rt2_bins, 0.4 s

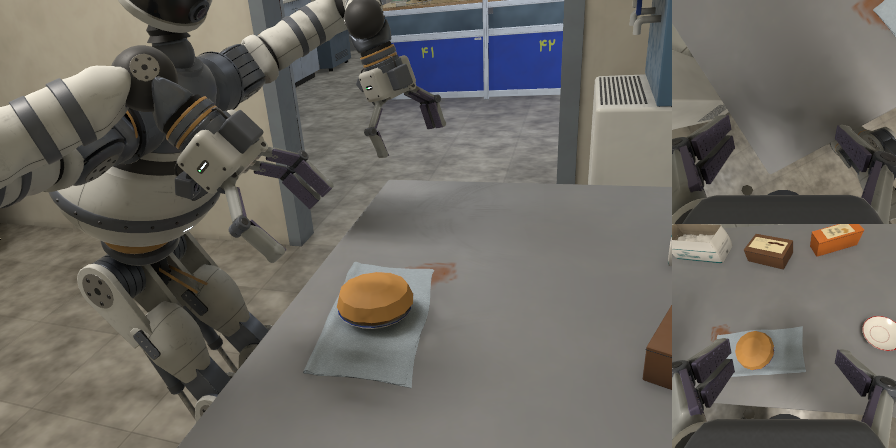R 424 -291 179, 65 9 -75, 5 -100 -8, 120. L 423 171 125, 30 -1 -95, -54 -83 -16, 120. Camera 705 -815 446, -38 83 -42, 92 36 -12

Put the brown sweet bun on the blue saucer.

1 128 128 128 128 128 128 1 128 128 128 128 128 128 1
